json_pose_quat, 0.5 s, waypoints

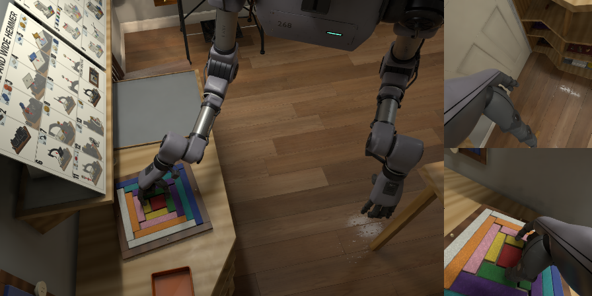R 420 -367 844, 19 17 -97, 53 -85 -4, 39, tips 15 11 124, 24 86 125, 5 43 73, -11 40 65, -27 38 59. L 223 299 915, -38 0 -92, -92 -1 38, 96, tips 15 12 123, 26 -105 124, 5 -106 125, -16 -106 122, -40 -102 103. Base. Camera 823 38 1881, -53 -20 -82, -33 95 -3
{"right": {"position": [0.420, -0.367, 0.844], "rotation": [0.055, -0.953, -0.273, -0.117], "gripper": 0.039, "thumb": [0.015, 0.011, 0.124], "index": [0.024, 0.086, 0.125], "middle": [0.005, 0.043, 0.073], "ring": [-0.011, 0.040, 0.065], "little": [-0.027, 0.038, 0.059]}, "left": {"position": [0.223, 0.299, 0.915], "rotation": [0.139, 0.697, -0.690, -0.138], "gripper": 0.096, "thumb": [0.015, 0.012, 0.123], "index": [0.026, -0.105, 0.124], "middle": [0.005, -0.106, 0.125], "ring": [-0.016, -0.106, 0.122], "little": [-0.040, -0.102, 0.103]}, "base": [0.000, 0.000, 0.000]}

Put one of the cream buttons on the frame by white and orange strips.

{"right": {"position": [0.420, -0.367, 0.850], "rotation": [0.056, -0.954, -0.271, -0.117], "gripper": 0.037, "thumb": [0.015, 0.010, 0.124], "index": [0.024, 0.082, 0.126], "middle": [0.005, 0.043, 0.074], "ring": [-0.011, 0.040, 0.066]}, "left": {"position": [0.224, 0.299, 0.915]}}
